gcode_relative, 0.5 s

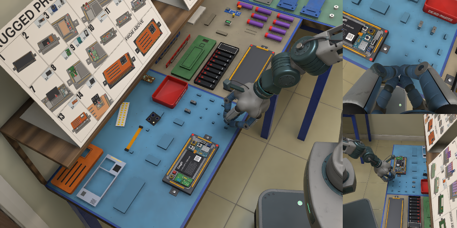R 399 -156 57, 50 0 -87, -61 -71 -35, 1, tips 0 -8 158, 11 0 158, 0 12 157, -16 0 158. Base. Camera 434 551 1061, 12 -58 -81, -99 -10 -8

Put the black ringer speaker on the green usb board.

G91 G1 X24.7 Y42.6 Z7.8 A0.5 B0.3 C-5.5 S0.0
